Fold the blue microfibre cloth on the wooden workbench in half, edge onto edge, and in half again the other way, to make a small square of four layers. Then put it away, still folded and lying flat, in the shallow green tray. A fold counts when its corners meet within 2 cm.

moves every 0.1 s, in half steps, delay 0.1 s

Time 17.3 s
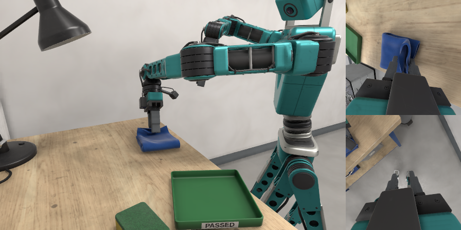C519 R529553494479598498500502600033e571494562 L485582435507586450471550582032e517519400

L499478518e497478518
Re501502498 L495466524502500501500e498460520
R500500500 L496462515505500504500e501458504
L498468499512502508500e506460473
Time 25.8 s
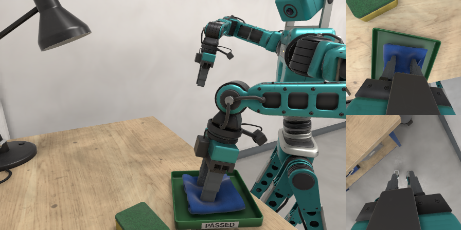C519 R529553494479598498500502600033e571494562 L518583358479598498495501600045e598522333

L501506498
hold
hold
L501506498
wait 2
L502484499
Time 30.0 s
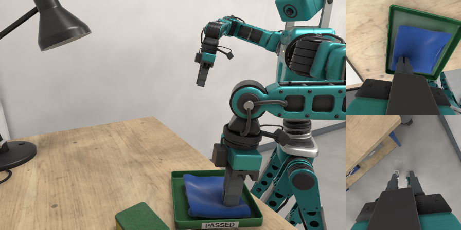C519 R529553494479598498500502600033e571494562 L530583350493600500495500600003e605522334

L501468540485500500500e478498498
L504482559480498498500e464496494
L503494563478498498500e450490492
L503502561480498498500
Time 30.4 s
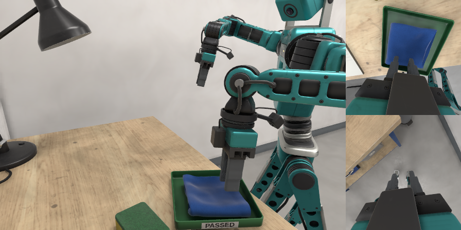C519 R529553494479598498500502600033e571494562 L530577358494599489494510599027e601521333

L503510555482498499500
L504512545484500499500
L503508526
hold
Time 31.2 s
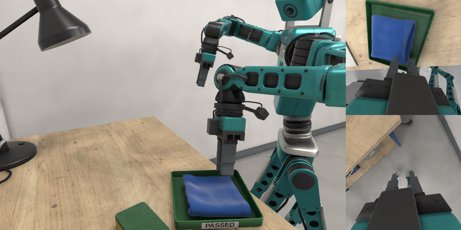C519 R529553494479598498500502600033e571494562 L531579370495596474494526596027e586518333

L500526500
L500520500
L500514500
L500508500
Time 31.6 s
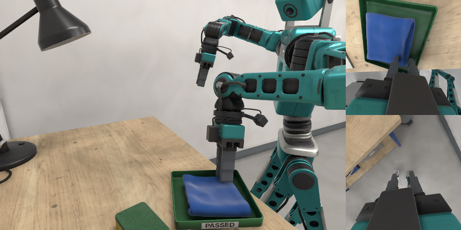C519 R529553494479598498500502600033e571494562 L531583370495596474494526596027e585518333

L500504500
hold
hold
L500504500490498499500
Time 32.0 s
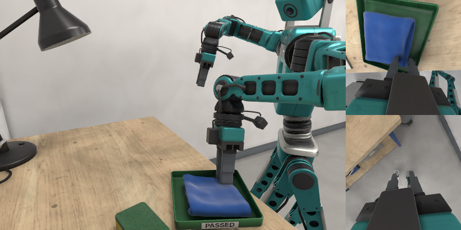C519 R529553494479598498500502600033e571494562 L531585370495596474494526596027e585517333

L500506500484498499500
L499506502484498499500
L500506500488500499497
L500504500494500500490
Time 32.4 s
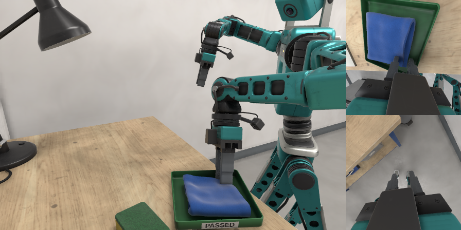C519 R529553494479598498500502600033e571494562 L531585371495593464492536593027e578517334

hold
L501504498500500500507
hold
hold
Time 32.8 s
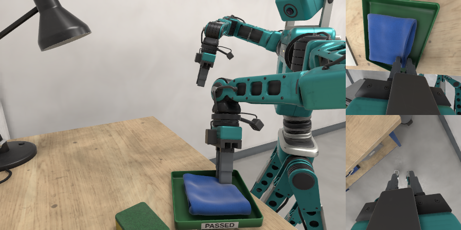C519 R529553494479598498500502600033e571494562 L531585370495592462492538592018e576517334

hold
hold
hold
L501504496501500498490
L502502494501500498490
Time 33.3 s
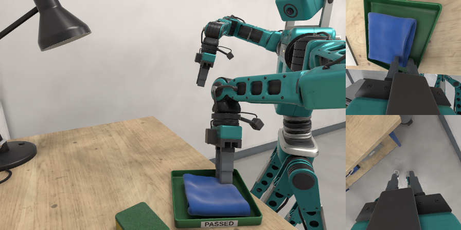C519 R529553494479598498500502600033e571494562 L531585371495592462492538592026e577517334

L501500490500500500490
L501498490500500500490
L502498494500500500492
L501500498500500500492
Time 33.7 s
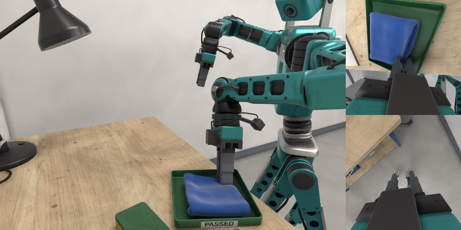C519 R529553494479598498500502600033e571494562 L531585369496592462493538592014e578517334

L500500500500500500495
L500500500500500500495
hold
hold
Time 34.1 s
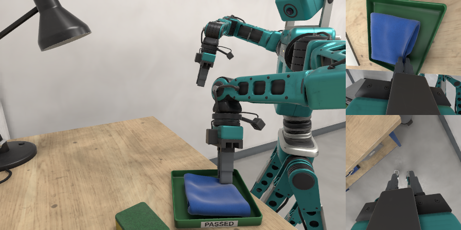C519 R529553494479598498500502600033e571494562 L531585369496592462493538592007e579517334

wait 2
L501492498
L501482496
L502472492
L503470488e526508495
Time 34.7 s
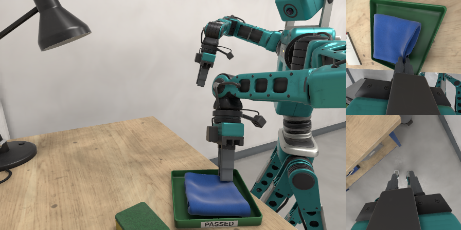C519 R529553494479598498500502600033e571494562 L532582368496592462493538592006e580517334

L503474482
L504482480
L502490486
hold
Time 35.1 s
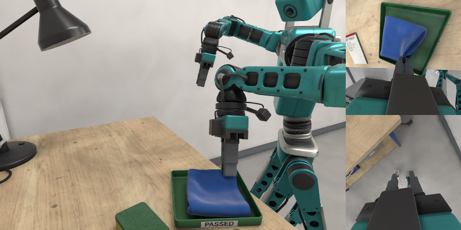C519 R529553494479598498500502600033e571494562 L533577365496593462493537592006e585518333

hold
hold
L501512498494500500500
L501522496487498501500
L501524498485498500500
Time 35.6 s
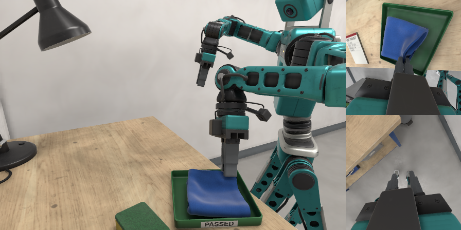C519 R529553494479598498500502600033e571494562 L533578364496592460493539592006e585518333

L500520500488500499500
L500512500
L500504500498500499500
hold
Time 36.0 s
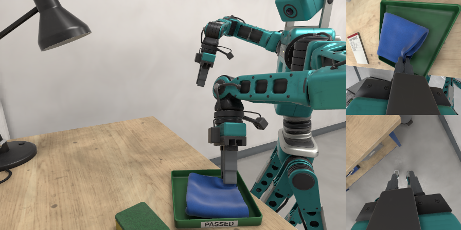C519 R529553494479598498500502600033e571494562 L533582364496588453492547588006e579517334

L500500500
hold
L498500506500498500500
L497502512502496501500
L496502515504496501500
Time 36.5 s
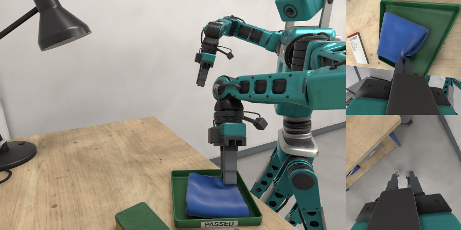C519 R529553494479598498500502600033e571494562 L532582364497588453492547588006e579517334

L497502518504494501500
L495502517
L496502513502496499500
hold
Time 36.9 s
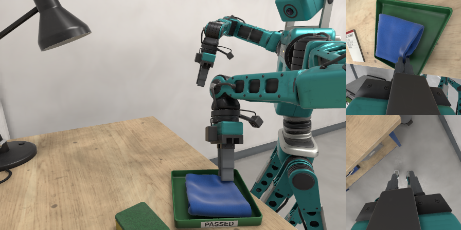C519 R529553494479598498500502600033e571494562 L532582368498589455488545589006e575517335

hold
hold
L500500500500500500522
hold
hold
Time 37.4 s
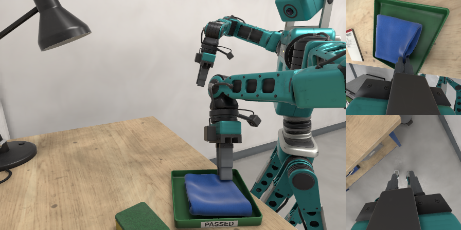C519 R529553494479598498500502600033e571494562 L531582369499590456488544589006e574517335

hold
hold
hold
L499498502
L501492504502504501500
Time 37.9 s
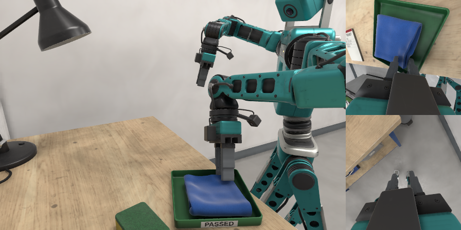C519 R529553494479598498500502600033e571494562 L531582369499590456488544589028e574517335

L502484507510506503500
L504478507516508502500
L504480507516508501500
hold
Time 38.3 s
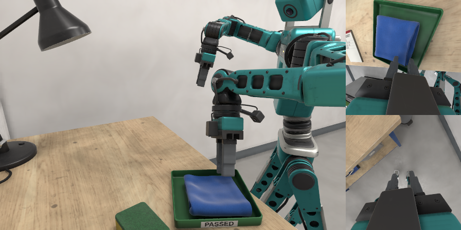C519 R529553494479598498500502600033e571494562 L532579370496592462491538592028e579517334

hold
hold
hold
L504508501498500499493
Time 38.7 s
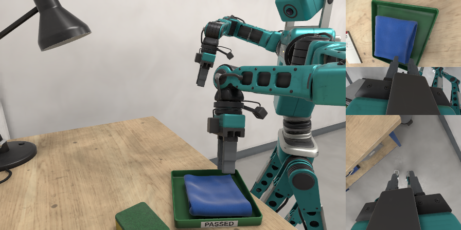C519 R529553494479598498500502600033e571494562 L532578371495594466493534594028e581518333

L505518504496500499500
L503524503
L502524501
L500522500
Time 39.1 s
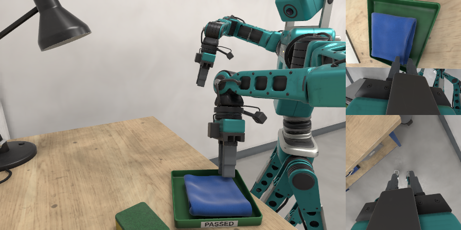C519 R529553494479598498500502600033e571494562 L533582371496593464493536593021e579517334

L500516500
L500512500
L500508500
hold
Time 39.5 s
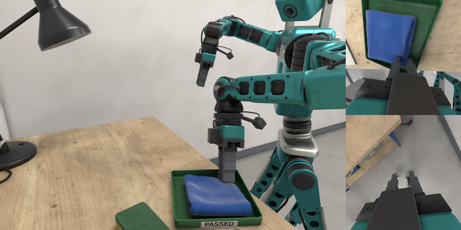C519 R529553494479598498500502600033e571494562 L533585371496593464493536593021e578517334

hold
L501500498500500500490
L499498498500500500490
L499498496500500500490
L501498496500500500494
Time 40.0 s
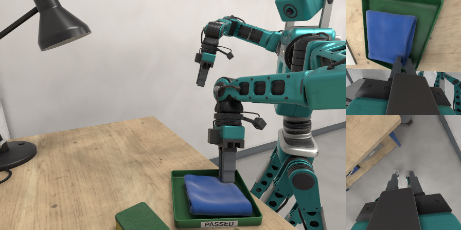C519 R529553494479598498500502600033e571494562 L533585371496593464493536593012e578517334

L501498498500500500495
hold
L501500498
hold
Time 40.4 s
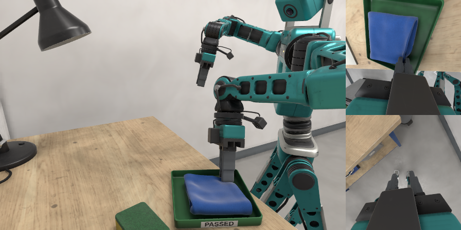C519 R529553494479598498500502600033e571494562 L533585370496593464493536593006e579517334

hold
hold
L501490498
L499478496
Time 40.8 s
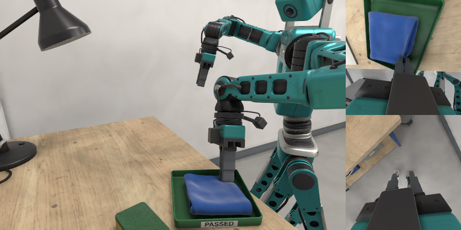C519 R529553494479598498500502600033e571494562 L533584370496593464493536593006e579517334

L498468491e520508497
L498460487
L500460479
L499464475
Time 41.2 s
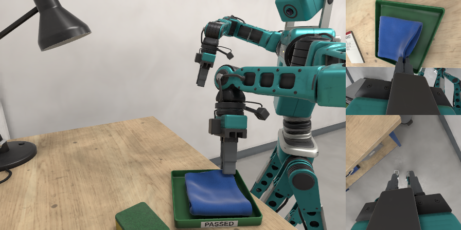C519 R529553494479598498500502600033e571494562 L533577368496593464493536593006e583518333

L499474473
L501486475
L501494484
hold
